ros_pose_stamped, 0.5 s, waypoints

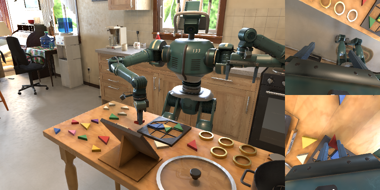R 491 -116 60, 0 0 -100, -78 -63 0, 28. L 255 318 282, 0 0 -100, 0 -100 0, 110. Base. Camera 1368 364 590, -82 -44 -36, -46 89 -1
right_pose: {position: {x: 0.4906, y: -0.1163, z: 0.0597}, orientation: {x: 0.901, y: -0.433, z: 0.000, w: 0.000}}
right_gripper: {position: 0.0284}
left_pose: {position: {x: 0.2546, y: 0.3184, z: 0.2822}, orientation: {x: 1.000, y: 0.000, z: 0.000, w: 0.000}}
left_gripper: {position: 0.1100}
base: {forward: 0.0000, left: 0.0000, turn_left: 0.000}

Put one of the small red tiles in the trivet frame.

right_pose: {position: {x: 0.4844, y: -0.0969, z: 0.0581}, orientation: {x: 0.967, y: -0.256, z: 0.000, w: 0.000}}
right_gripper: {position: 0.0258}
base: {forward: -0.0001, left: -0.0001, turn_left: 0.000}
